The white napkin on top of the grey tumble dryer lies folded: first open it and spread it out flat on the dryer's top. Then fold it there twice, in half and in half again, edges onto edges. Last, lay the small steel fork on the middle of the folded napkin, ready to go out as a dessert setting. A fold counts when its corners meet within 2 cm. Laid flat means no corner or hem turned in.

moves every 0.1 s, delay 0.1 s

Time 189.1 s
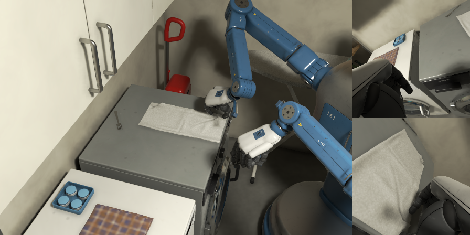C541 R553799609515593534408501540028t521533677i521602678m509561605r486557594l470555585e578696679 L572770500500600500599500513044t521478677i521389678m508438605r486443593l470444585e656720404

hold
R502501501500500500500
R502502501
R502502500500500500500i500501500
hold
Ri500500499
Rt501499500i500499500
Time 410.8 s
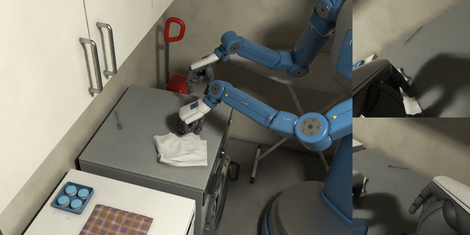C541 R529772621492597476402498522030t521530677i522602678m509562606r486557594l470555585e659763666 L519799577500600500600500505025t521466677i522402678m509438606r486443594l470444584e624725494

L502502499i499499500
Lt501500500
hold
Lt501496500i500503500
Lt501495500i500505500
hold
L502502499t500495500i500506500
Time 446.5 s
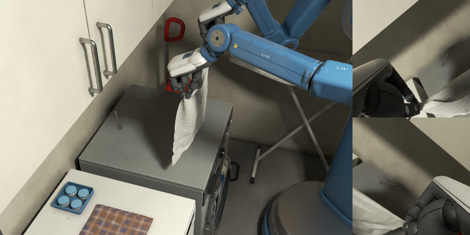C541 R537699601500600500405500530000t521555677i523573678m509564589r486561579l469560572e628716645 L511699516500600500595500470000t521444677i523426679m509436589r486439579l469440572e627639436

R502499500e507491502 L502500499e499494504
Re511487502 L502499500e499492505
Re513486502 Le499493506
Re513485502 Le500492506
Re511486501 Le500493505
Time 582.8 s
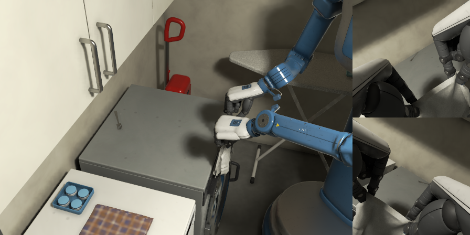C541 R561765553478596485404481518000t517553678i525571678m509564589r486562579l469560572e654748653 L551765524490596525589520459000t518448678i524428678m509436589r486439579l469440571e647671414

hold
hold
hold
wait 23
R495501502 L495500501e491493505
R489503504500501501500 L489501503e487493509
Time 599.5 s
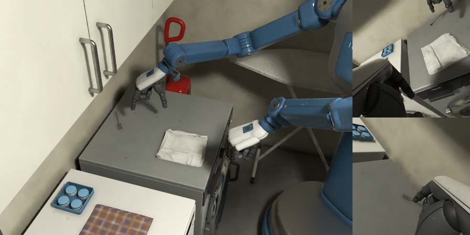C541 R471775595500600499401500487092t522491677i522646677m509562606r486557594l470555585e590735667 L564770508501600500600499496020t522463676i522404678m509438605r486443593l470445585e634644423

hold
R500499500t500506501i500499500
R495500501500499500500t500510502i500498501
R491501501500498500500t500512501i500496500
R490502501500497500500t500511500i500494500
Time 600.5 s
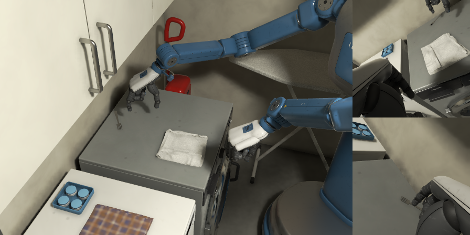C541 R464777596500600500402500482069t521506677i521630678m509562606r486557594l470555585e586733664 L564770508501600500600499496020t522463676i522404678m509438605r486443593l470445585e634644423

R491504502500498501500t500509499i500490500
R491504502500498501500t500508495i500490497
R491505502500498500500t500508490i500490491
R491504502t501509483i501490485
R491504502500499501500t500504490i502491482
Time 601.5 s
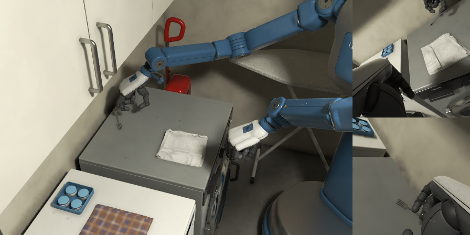C541 R452785599501600500403501475023t523534655i524595656m509562606r486557594l470555585e580732657 L564770508501600500600499496020t522463676i522404678m509438605r486443593l470445585e634644423

R492505502500499501500t500506500i500496500
R492505502500499501500t500501500
R492506502500499501500t500501500
R492506502t500502500
R491504502t500499500i500499500
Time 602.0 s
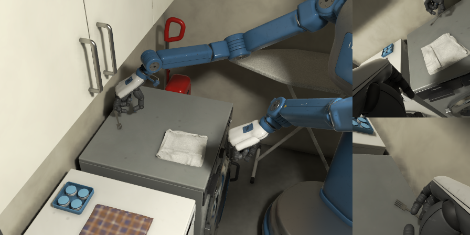C541 R446789600501600500404501473013t524542655i525590656m509562605r486557594l470555585e578731653 L564770508501600500600499496020t522463676i522404678m509438605r486443593l470445585e634644423

R491504502500499501500t501502499i501495499m500500498r500501498l500500498
R491504502t500502500i500499500m499500500r499500500l501500500
R491504502t500503499i500499499l501500500
R491504502t500501500i500502500m500500501r500500501l500500501
R492503501
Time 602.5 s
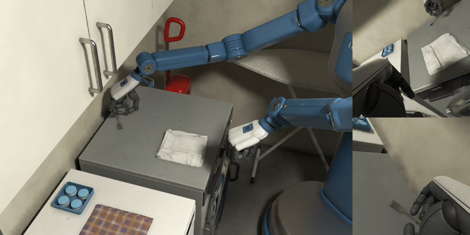C541 R440793602501600500404501472009t524545654i525588656m508562605r486557593l470555584e574729648 L564770508501600500600499496020t522463676i522404678m509438605r486443593l470445585e634644423

hold
hold
hold
hold
hold
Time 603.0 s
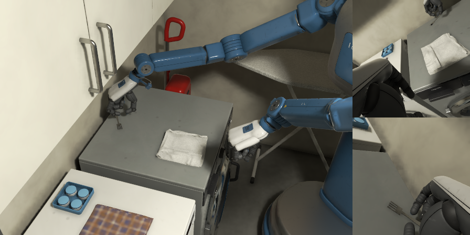C541 R438794602500600500404500472009t524545654i525589656m509562605r486557594l470555585e573728646 L564770508501600500600499496020t522463676i522404678m509438605r486443593l470445585e634644422

hold
R500499499
R497500499
R496500499
R497501500
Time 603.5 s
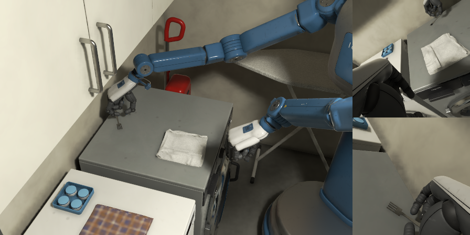C541 R437794602500600500404500472009t524545654i525589656m509562605r486557594l470555585e572728645 L564770508501600500600499496020t522463676i522404678m509438605r486443593l470445585e634644422

R497501500
R497501500
R496500499
R497500499
R497500499
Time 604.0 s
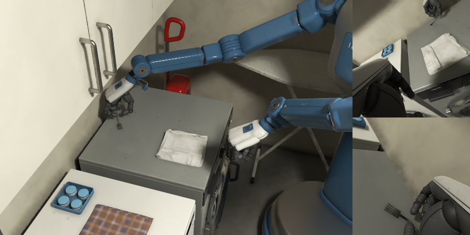C541 R434796602500600500404500472009t524545654i525589656m509562605r486557594l470555585e570726641 L564770508501600500600499496020t522463676i522404678m509438605r486443593l470445585e634644423

R497501500500501501500
R497500500
R497500500
R497500499
R497501499
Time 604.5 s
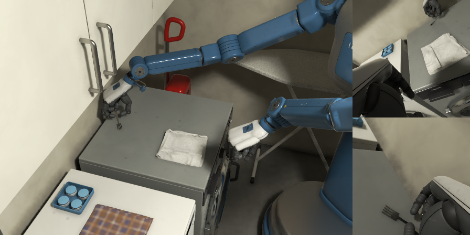C541 R431797602500600500404500472009t524545654i525589656m509562605r486557594l470555585e568725638 L564770508501600500600499496020t522463676i522404678m509438605r486443593l470445585e634644423

hold
hold
R502498500
hold
R502498500500500500500
R502499500
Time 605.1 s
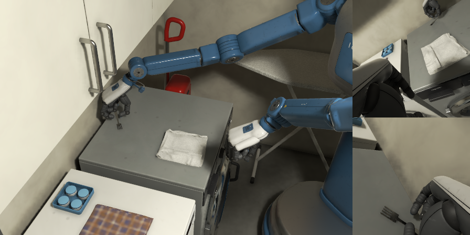C541 R430798602500600500404500473009t524545654i525589656m509562605r486557594l470555585e566724636 L564770508501600500600499496020t522463676i522404678m509438605r486443593l470445585e634644422

R503502500
R503503500
R503504500
R503503500
R503503500
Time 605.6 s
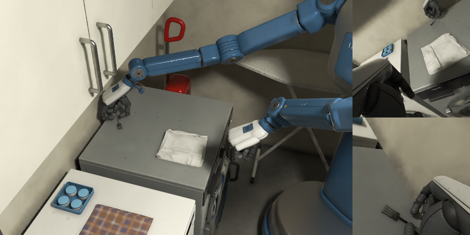C541 R430800602500600500404500472009t524545654i525589656m509562605r486557594l470555585e566724635 L564770508501600500600499496020t522463676i522404678m509438605r486443593l470445585e634644422

R502502500
R502502500
R502502500
R502502500
R502502499
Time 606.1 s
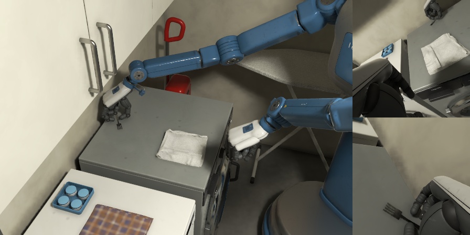C541 R430803602500600500404500472009t524545654i525589656m509562605r486557594l470555585e566725634 L564770508501600500600499496020t522463676i522404678m509438605r486443593l470445585e634644422

R503502499
R503502499
R503503500i499500501
R503497500
hold
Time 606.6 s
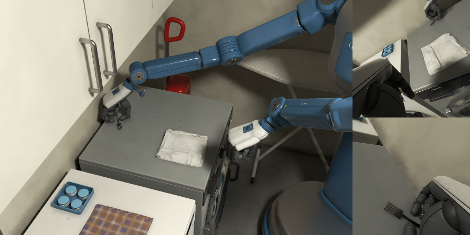C541 R430804602500600500404500473009t524545654i525588655m509562605r486557594l470555585e566724633 L565770508501600500600499496020t522463676i522404678m509438605r486443593l470445585e634644422

hold
hold
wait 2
Rt500503500i500497500
Rt500505500i501495500
hold
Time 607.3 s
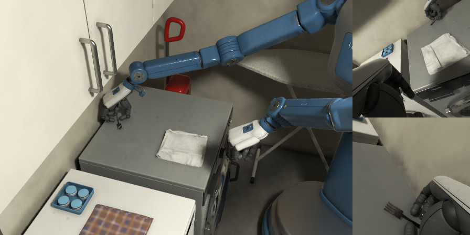C541 R430804602500600500404500472007t525547654i525587656m509562605r486557594l470555585e566725634 L564770508501600500600499496020t522463676i522404678m509438605r486443593l470445585e634644423

Ri501495500
Rt500502500i500495500
hold
Rt500503500i500496500
Rt500499500i500499500
Rt500501499i500498499m500500499r500500499l501500499
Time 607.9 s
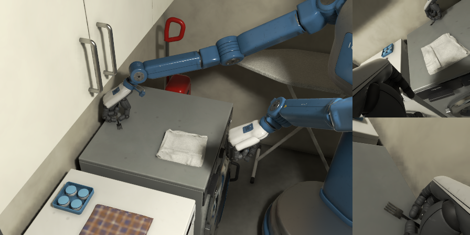C541 R430804602500600500404500472000t524551655i526580657m509562605r486557594l470555585e566725634 L564770508501600500600499496020t522463676i522404678m509438605r486443593l470445585e634644422

Rt501503498i501496498m500500495r500500496l501501496
Rr500500496
R502499500t501505498i501496498m500500495r500500496l501501496
Rt500505498m500500496r500500496l501501496
Rm500500496r500500496
Rm500500496r500501496l500501497
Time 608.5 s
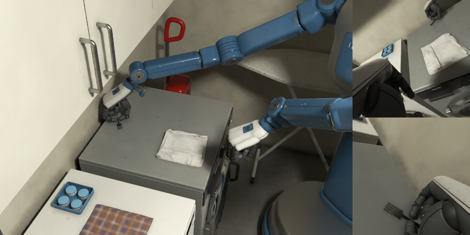C541 R430804602500600500404500472000t525550654i526580656m509562598r486557588l470557579e566725634 L565770508501600500600499496020t522463676i522404678m509438605r486443593l470445585e634644422

Rm500500496r500501496l500501497
Rm500500496r499501496l500501497
Rm500501496r499501497l500501497
hold
R502496499m500502498r500502498l500501498
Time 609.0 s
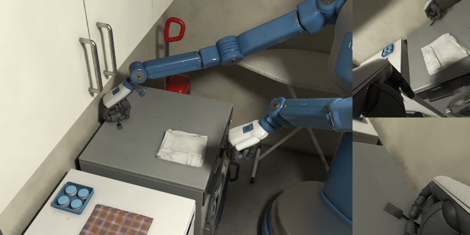C541 R430804602500600500404500473000t525550654i526580656m509562591r486558582l469559574e566725634 L564770508501600500600499496020t522463676i522404678m509438605r486443593l470445585e634644423

R502494499
R502491500
R503489500r499502499
R503488500
R502488500
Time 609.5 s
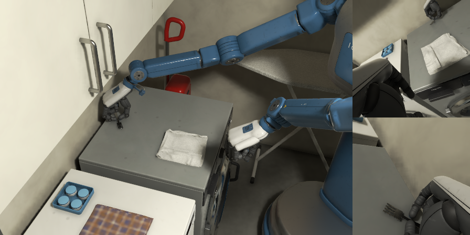C541 R430802602500600500404500472000t524550654i526580656m509564589r486560580l469560572e567725635 L564770508501600500600499496020t522463676i522404678m509438605r486443593l470445585e634644422

R501488501
R501488500
R502490499
R502494499
hold
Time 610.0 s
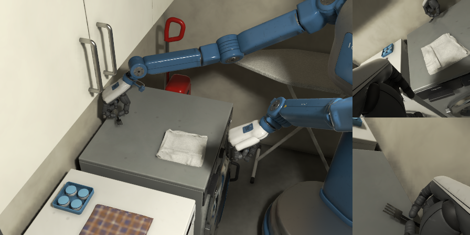C541 R430797602500600500404500472000t524550654i526580656m509564589r485561579l469560572e567724637 L564770508501600500600499496020t522463676i522404678m509438605r486443593l470445585e634644422

hold
hold
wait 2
R503497500
hold
hold
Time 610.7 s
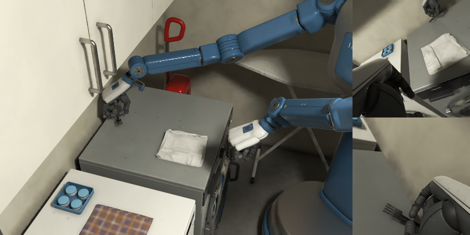C541 R430796602500600500404500472000t524550654i526580656m509564589r485561579l469560572e567724637 L564770508501600500600499496020t522463676i522404678m509438605r486443593l470445585e634644422

hold
R512490495500501500500
R522484489500503500500
R529482486500505500500
R533484483500506499500
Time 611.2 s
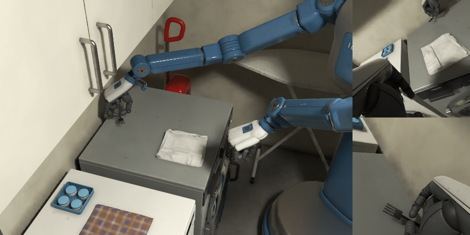C541 R434793600500600500403500475000t524550654i526580656m509564589r485561579l469560572e570727642 L564770508501600500600499496020t522463676i522404678m509438605r486443593l470445585e634644422

R535489480500507499500
R535493479500508499500
R536496479500508498500
R536496478500508498500
R537496478500508498500
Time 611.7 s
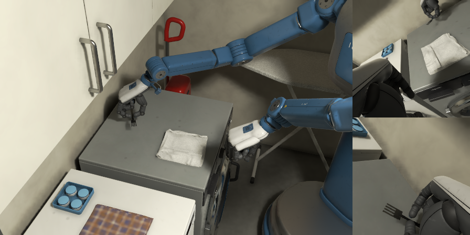C541 R453788589499600499401499488000t524550654i526580656m509564589r485561579l469560572e581737650 L564770508501600500600499496020t522463676i522404678m509438605r486443593l470445585e634644422

R537496478501508499500
R537496478501509499500
R537496477501509498500
R536496478501508498500
R536497477501508498500e506510487
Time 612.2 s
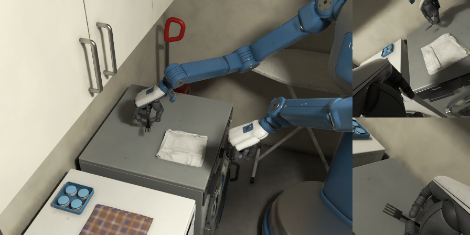C541 R472786578498600499400498505000t524550654i526580656m509564589r485561579l469560572e590745649 L565770508501600500600499496020t522463676i522404678m509438605r486443593l470445585e634644423

R537499478501508498500
R537501478501507498500
R537504478501506498500
R537505479501506499500
R537506479501506499500
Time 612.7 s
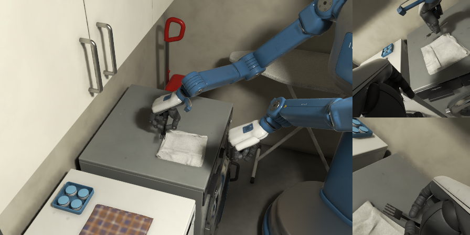C541 R491787566499600499402499519000t524550654i526580656m509564589r485561579l469560572e596753643 L564770508501600500600499496020t522463676i522404678m509438605r486443593l470445585e634644423

R536507479501506499500t502505498i500496499
R533510481501506498500
R528513484500505499500e509509487
R518517491
R508518497501500499500
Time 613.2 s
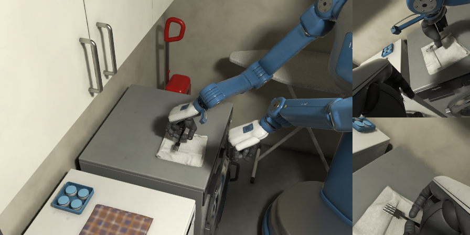C541 R507791557499600499404500529000t525551654i526580657m509564589r485561579l469560572e604760637 L565770508501600500600499496020t522463676i522404678m509438605r486443593l470445585e634644423

R502511500
hold
hold
R501498499
hold
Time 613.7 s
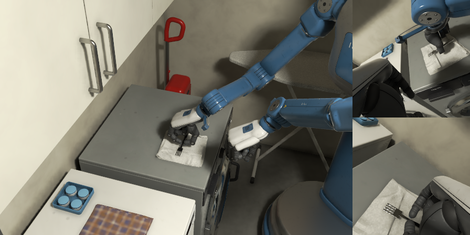C541 R510798555500600500405500530000t526551654i526580657m509564589r485561579l469560572e606761637 L564770508501600500600499496020t522463676i522404678m509438605r486443593l470445585e634644423

R502501499
R502503499500501500500
R502504499
R502503499
R502503499
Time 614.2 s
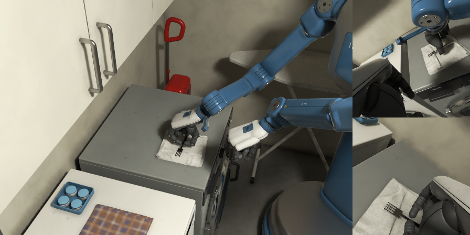C541 R510799555500600500405500531000t526551654i526580657m509564589r485561579l469560572e606761636 L564770508501600500600499496020t522463676i522404678m509438605r486443593l470445585e634644423

R501503500
R501503500t499504498i501495497
R501503500
R502503500
R502503500
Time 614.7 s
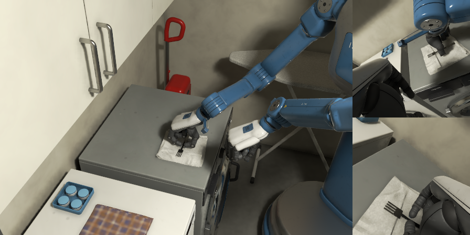C541 R510801555500600500405500531000t525551654i526580657m509564589r485561579l469560572e607762636 L564770508501600500600499496020t522463676i522404678m509438605r486443593l470445585e634644423

R501503499
R501503499
hold
hold
R501499500
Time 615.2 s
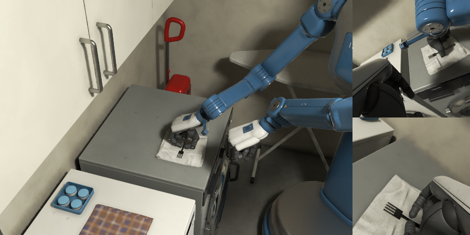C541 R510803555500600500405500531000t524550654i526580657m509564589r485561579l469560572e607762636 L564770508501600500600499496020t522463676i522404678m509438605r486443593l470445585e634644423

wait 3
R501500500
hold
R501498500
hold
hold
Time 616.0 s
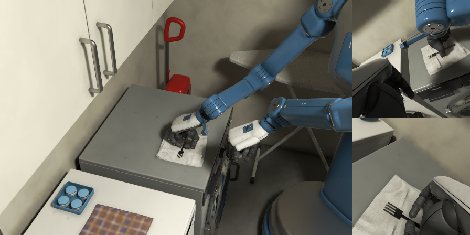C541 R510804555500600500405500531000t524550654i526580657m509564589r485561579l469560572e607762636 L564770508501600500600499496020t522463676i522404678m509438605r486443593l470445585e634644423

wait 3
Rt501504499i501497499
Rt500501500i500499500
Rt500499500i500501500
hold
Rt500498500i500501500
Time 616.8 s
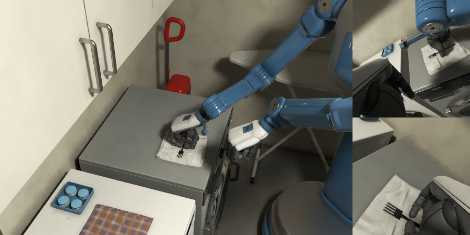C541 R510803555500600500405500531001t524550655i526580657m509564589r485561579l469560572e607762636 L564770508501600500600499496020t522463676i522404678m509438605r486443593l470445585e634644423

Rt500496500i499505500m500498506r500498505l501498505
Rt500493500i499508500m500499508l500498504
Rt500495500i499507500m500500508r500497509l501497508
Rt500498500m500501506r500499506l500499505
Rm500500503r500500505l500500504
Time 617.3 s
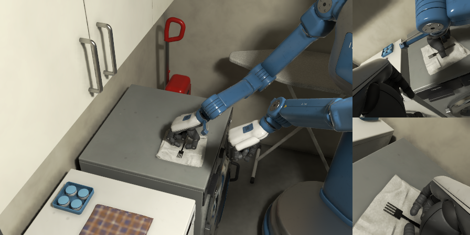C541 R510803555500600500405500531011t524544655i525588657m509563597r485558586l469557577e607762636 L564770508501600500600499496020t522463676i522404678m509438605r486443593l470445585e634644423

Rm500500503r500500503l501500502
Rm499500503r500500503l501500502
Rl501500502
R501498500m500500502r500499502l501500502
R501497500m500499502
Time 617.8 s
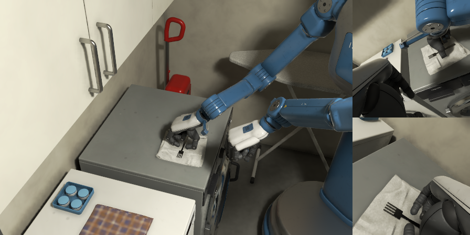C541 R510803555500600500405500531011t524543655i525589657m509563603r486558592l469556583e607762636 L564770508501600500600499496020t522463676i522404678m509438605r486443593l470445585e634644423

Rl501499501
Rm500499502
R501498499m500500501
hold
hold
R502498500
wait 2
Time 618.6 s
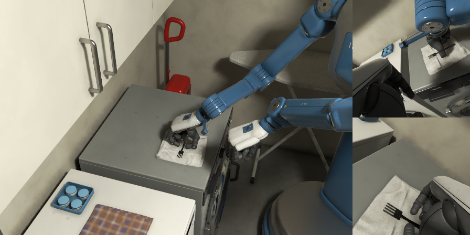C541 R510803555500600500405500531011t524544655i525589657m509562605r486557594l470555584e607762636 L564770508501600500600499496020t522463676i522404678m509438605r486443593l470445585e634644423

hold
R501487500
R501475500
R502465500
R505462502501499500500
R508458508501498500500e488491506
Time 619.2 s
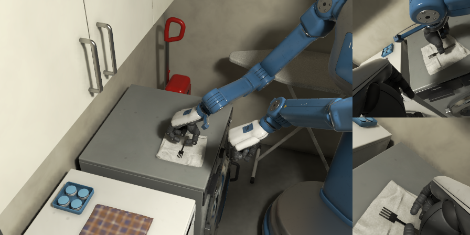C541 R510796555500600500405500531011t524544655i525589657m509562605r486557594l470555585e605761636 L564770508501600500600499496020t522463676i522404678m509438605r486443593l470445585e634644423

R512457516e491491514
R518464530500497499500e500492528
R525473542500495499500
R527478549500494499500
R528479549500494499500
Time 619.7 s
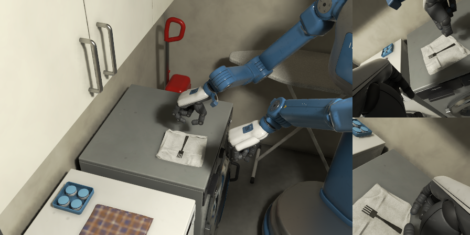C541 R516776565499600500404499527011t524544655i525589657m509562605r486557594l470555584e606757649 L564770508501600500600499496020t522463676i522404678m509438605r486443593l470445585e634644423

R527482547501494499500
R526485545501494498500e520482549
R525489542501493498500e522480548
R522492538501493499500e525480544
R520494532501494499500e524481536
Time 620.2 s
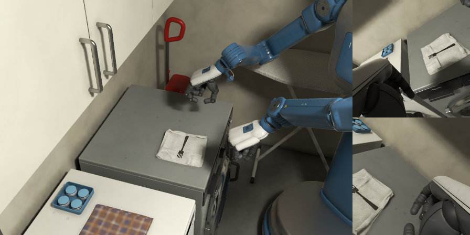C541 R532767592499600500401499514011t524544655i525589657m509562605r486557594l470555584e620749677 L564770508501600500600499496020t522463676i522404678m509438605r486443593l470445585e634644423

R517495527500495499500e521483529
R514496522500496499500
R511497517501497499500
R506497509501498500500
R503498502
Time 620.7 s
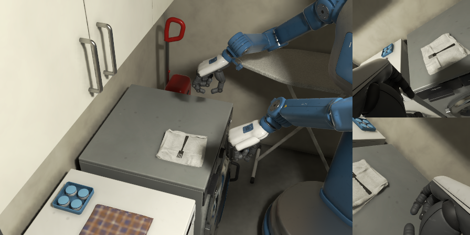C541 R540765606500600500400500505011t524544655i525589657m509562605r486557594l470555584e632741693 L565770508501600500600499496020t522463676i522404678m509438605r486443593l470445585e634644423

hold
hold
hold
hold
hold
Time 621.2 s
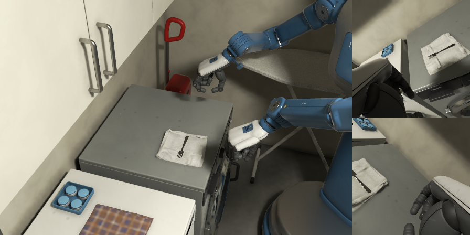C541 R540765607500600500400500504011t524544655i525589657m509562605r486557594l470555584e633740694 L564770508501600500600499496020t522463676i522404678m509438605r486443593l470445585e634644423

hold
hold
R501499500
hold
hold
